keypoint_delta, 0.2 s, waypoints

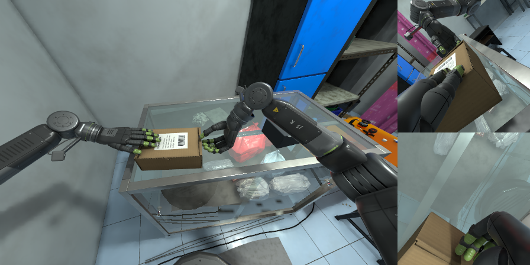R 11 346 326, -94 34 -6, 35 94 -5, 14, tips 15 32 124, 21 61 125, 4 61 125, -12 62 121, -28 64 109. L -246 400 309, 34 94 7, -94 34 -4, 31, tips 55 -104 74, 27 -145 95, 4 -155 100, -18 -146 96, -40 -123 85. Base. Head 8 32. Camera 424, -2 69 72, 100 3 0

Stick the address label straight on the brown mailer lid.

R500500500501504501498496501t500500500i500500500m500500500r500499500l500500501 L502505501505497498478510497t500500500i499505505m500510511r500504505l500500500 B500500500
